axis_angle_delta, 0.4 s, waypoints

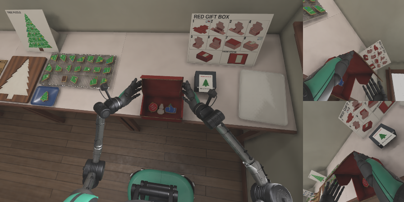R 590 -71 1053, 20 97 -13, 79 -24 -56, 29, tips 55 104 74, 27 143 97, 5 153 101, -17 145 97, -39 119 90. L 590 66 1052, 21 -97 -13, -79 -25 56, 29, tips 56 -104 75, 27 -142 99, 5 -153 102, -18 -144 97, -40 -123 86. Base. Camera 267 -93 1764, 36 16 -92, 13 -98 -12

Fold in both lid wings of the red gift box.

right position: -1.3 -0.1 -0.1; rotation: 0.48 0.23 0.85 2.4; gripper: 2.7; thumb: 0.0 0.0 0.0; index: 0.0 0.0 -0.1; middle: -0.1 -0.5 0.6; ring: 0.0 0.0 0.0; little: -0.1 0.4 -0.5
left position: -1.4 0.2 -0.1; rotation: -0.38 0.43 -0.82 2.7; gripper: 2.8; thumb: 0.0 0.0 0.0; index: 0.0 -0.3 -0.5; middle: -0.2 0.1 0.3; ring: 0.0 0.0 0.0; little: 0.1 0.0 0.0
base: 0.0 0.0 0.0
